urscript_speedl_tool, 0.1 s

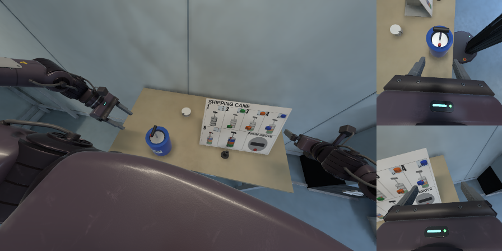R 485 485 232, 29 64 71, 93 0 -37, 110. L -288 481 316, 56 82 -12, -21 0 -98, 70. Base. Camera 750, 0 86 51, 100 0 0

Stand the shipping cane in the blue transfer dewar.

halt
